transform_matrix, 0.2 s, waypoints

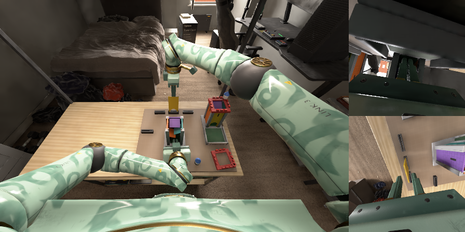R 586 3 189, 0 0 -100, -100 1 0, 26. L 378 -5 45, 83 5 -56, -6 100 0, 4. Base. Head 0 53. Camera 132 0 586, 60 0 -80, 0 -100 0
right matrix: -0.009 -1.000 0.002 0.586 -1.000 0.009 0.001 0.003 -0.001 -0.002 -1.000 0.189; gripper: 0.026
left matrix: -0.562 -0.056 0.826 0.378 -0.031 0.998 0.046 -0.005 -0.827 0.000 -0.562 0.045; gripper: 0.004
base: 0.000 0.000 0.000
head: -0.001 0.924

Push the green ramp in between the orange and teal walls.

right matrix: -0.008 -1.000 0.002 0.587 -1.000 0.008 0.002 0.003 -0.002 -0.002 -1.000 0.188
left matrix: -0.561 -0.056 0.826 0.379 -0.033 0.998 0.045 -0.006 -0.827 -0.002 -0.562 0.047; gripper: 0.007
head: 0.001 0.924
